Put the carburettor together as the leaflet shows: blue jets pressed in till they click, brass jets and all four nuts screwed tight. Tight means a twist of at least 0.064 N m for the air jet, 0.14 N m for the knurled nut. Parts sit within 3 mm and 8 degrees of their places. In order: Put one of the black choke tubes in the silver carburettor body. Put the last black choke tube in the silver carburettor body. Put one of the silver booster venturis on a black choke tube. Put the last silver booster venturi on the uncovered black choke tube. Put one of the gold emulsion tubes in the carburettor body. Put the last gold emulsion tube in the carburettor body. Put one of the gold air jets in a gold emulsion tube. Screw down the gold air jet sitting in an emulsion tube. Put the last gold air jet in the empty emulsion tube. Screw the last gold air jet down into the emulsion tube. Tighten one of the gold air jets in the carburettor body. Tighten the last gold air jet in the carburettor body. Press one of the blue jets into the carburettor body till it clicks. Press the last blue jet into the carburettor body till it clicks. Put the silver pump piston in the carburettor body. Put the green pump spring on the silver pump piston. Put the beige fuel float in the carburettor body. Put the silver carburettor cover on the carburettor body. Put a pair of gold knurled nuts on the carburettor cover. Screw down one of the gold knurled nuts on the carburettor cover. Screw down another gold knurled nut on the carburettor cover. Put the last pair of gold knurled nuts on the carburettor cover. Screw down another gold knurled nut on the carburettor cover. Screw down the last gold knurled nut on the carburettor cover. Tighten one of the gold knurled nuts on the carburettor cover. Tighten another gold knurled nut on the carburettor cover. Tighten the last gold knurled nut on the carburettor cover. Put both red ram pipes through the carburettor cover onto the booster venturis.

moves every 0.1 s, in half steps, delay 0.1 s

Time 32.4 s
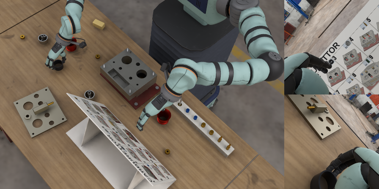C559 R435827478500600500424500435036t513514605i518562605m503563605e464774566 L529761384500600500576500565081t513510603i518411604m503410605e619728416

Rt500512498i499492499m500494499
hold
Rt500512498i499491499
hold
Rt500513497
R500496504t500514497i500491498m501494498
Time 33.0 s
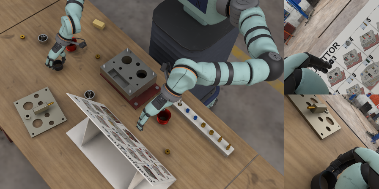C559 R435827477500600500424500435035t513514605i517561606m503562606e464774566 L529761384500600500576500565081t513510603i518411604m503410605e619728416

R500484504
R500468502
R502442500
R504420500
R504410500
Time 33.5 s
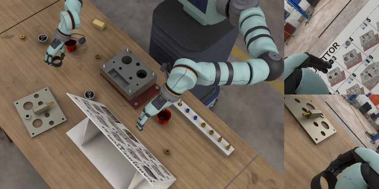C559 R435816477500600500424500435035t512514604i518560605m504562605e462769567 L529761384500600500576500565081t513510603i518411604m503410605e619728416

R506408499
R522414500
R538424500500496500500
R558446500500494500500
R576468500500492498500
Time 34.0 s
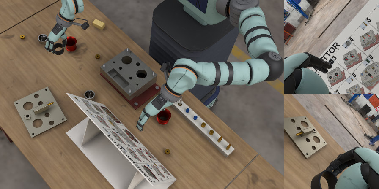C559 R443796477499600500425499434034t512514604i518560605m504562605e460760567 L529761384500600500576500565081t513510603i518411604m503410605e619728416

R586484499500490498500
R590492495500490500500
R590494493502490500500
R588494495502490498500
R588494497500490498500
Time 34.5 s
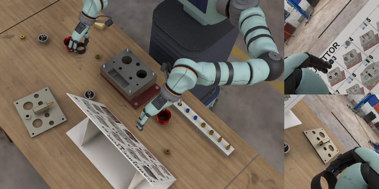C559 R467793475500600500431500427034t512514604i518560605m504562605e460759563 L529761384500600500576500565081t513510603i518411604m503410605e619728416

R588494497500492498500
R590492497500492498500
R590490497500490500500
R588490499502490500500
R589492501502490498500
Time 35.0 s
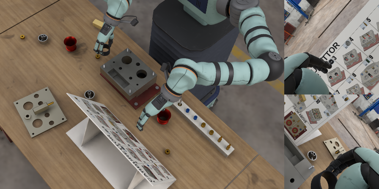C559 R491792474499600500438500422034t512514604i518560605m504562605e463757552 L529761384500600500576500565081t513510603i518411604m503410605e619728416

R589496501500490498500
R582502500500492500500
R554524500500494500500
R526542501t502514498
R508538501
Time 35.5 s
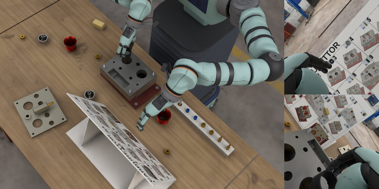C559 R509797473500600500443500418034t512514604i518560605m504562605e467759542 L530761384499600500576500565081t513510603i518411604m503410605e619728416

R502526502
R500512504
hold
hold
hold
hold
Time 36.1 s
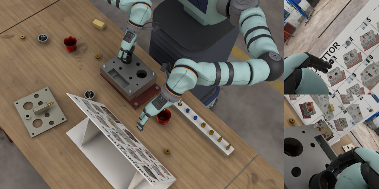C559 R509801473500600500443500418034t513514604i518560605m504562605e467762543 L530761384499600500576500565081t513510603i518411604m503410605e619728416

R498498502
hold
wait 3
R498496502
R498498502498500498500
R498502500
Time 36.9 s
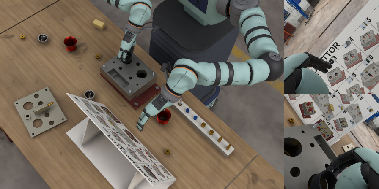C559 R508801473500600499443500418034t513514604i518560605m504562605e467762543 L530761384499600500576500565081t513510603i518411604m503410605e619728416

R498504500498500498500
R500506502498500498500t500514498m500495499
R500504502
R500504502
R498506502
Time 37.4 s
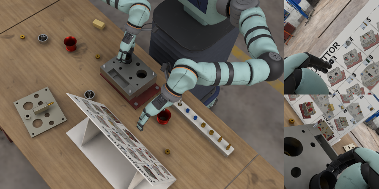C559 R508803472501600498443499418034t513514605i518560605m504561605e467764544 L530761384499600500576500565081t513510603i518411604m503410605e619728416

R498496502
hold
hold
hold
hold
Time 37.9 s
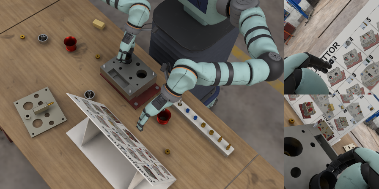C559 R508803472501600498443499418035t513514605i518560605m504561605e467764544 L530761384500600500576500565081t513510603i518411604m503410605e619728416

hold
R500498502500500496500
R500496502499500494500t499515497
R500496502497500494500
R500498502498500496500
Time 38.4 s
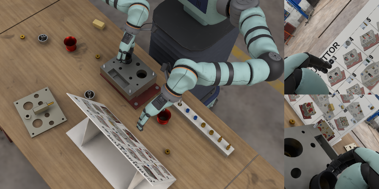C559 R508803472505600498443501418034t512514605i518560605m504562605e467764545 L529761384500600500576500565081t513510603i518411604m503410605e619728416

hold
hold
hold
R500496502
hold
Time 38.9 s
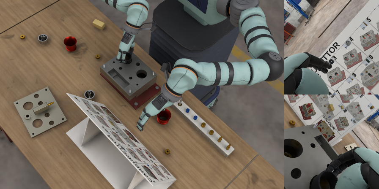C559 R508803472505600497443501418034t512514604i518560605m503562605e467765545 L530761384499600500576500565081t513510603i518411604m503410605e619728416

R500496502500500498500
hold
R500496504498500498500t502515497
R502496504496500496500
R502496504495500494500
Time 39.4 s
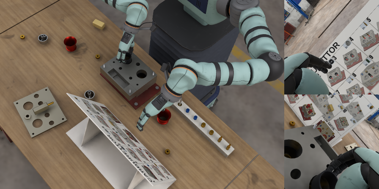C559 R508802472508600496443501418034t512514604i518560605m503562606e466765546 L530761384499600500576500565081t513510603i518411604m503410605e619728416

R500496504496500496500
R500498502
hold
hold
hold
hold
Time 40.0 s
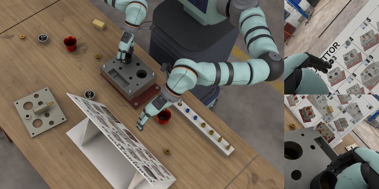C559 R508803472509599494443500418034t513514604i518560605m503562606e466766548 L530761384499600500576500565081t513510603i518411604m503410605e619728416

R502498504500500502500
R503498506502500504500
R502496504502500504500
R504496504502500504500
hold
hold
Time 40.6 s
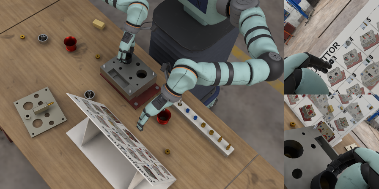C559 R509803473506600496443500418034t513514604i518560605m503562606e467765546 L530761384500600500576500565081t513510603i518411604m503410605e619728416

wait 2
R500498502
R502500500
R502502500
R500502502
R500496502
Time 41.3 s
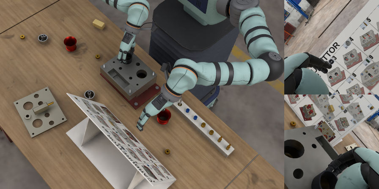C559 R509803472506600496443500418034t512514604i518560605m503562605e467765546 L530761384499600500576500565081t513510603i518411604m503410605e619728416

hold
hold
hold
hold
hold
hold
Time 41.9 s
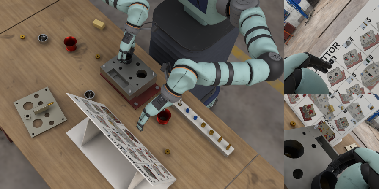C559 R509803472506600496443500418034t513514604i518560605m503562606e467765546 L530761384500600500576500565081t513510603i518411604m503410605e619728416

hold
R502500504
hold
R500500502
hold
R502498502
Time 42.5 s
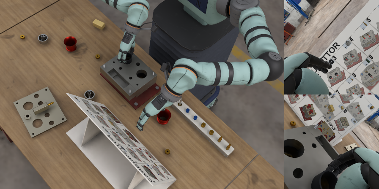C559 R509803472506600496443500418034t512514604i518560605m503562606e467765546 L529761384500600500576500565081t513510603i518411604m503410605e619728416

hold
R502500504
hold
hold
hold
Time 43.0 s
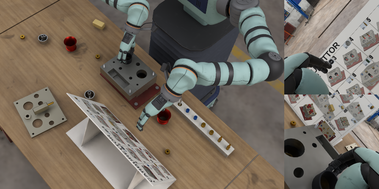C559 R509804472506600496443500418034t512514604i518560605m503562606e467766546 L529761384500600500576500565081t513510603i518411604m503410605e619728416

R500498504
R500500504
hold
R500500502
R500500502
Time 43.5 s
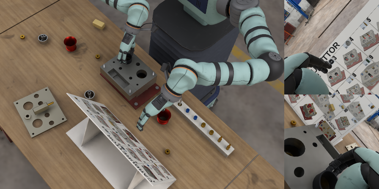C559 R509804473506600496443500418034t513514604i518560605m503562606e467766546 L530761384500600500576500565081t513510603i518411604m503410605e619728416

R500500502
hold
R500500504
hold
R500500502
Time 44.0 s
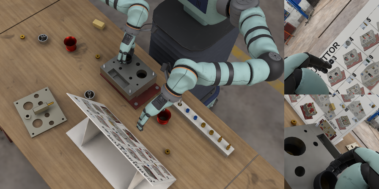C559 R509805473506600496443500418034t513514604i518560605m503562606e467767546 L530761384500600500576500565081t513510603i518411604m503410605e619728416

hold
hold
R502500504
hold
R500500502
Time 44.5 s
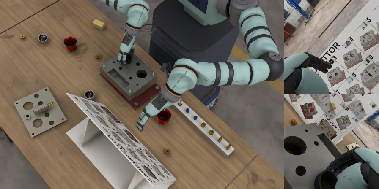C559 R509806473506600496443500418034t513514604i518560605m503562605e467767546 L530761384499600500576500565081t513510603i518411604m503410605e619728416

R500502502498500500500
hold
R500500504500500502500
R500500504500500502500
R500500502498500502500
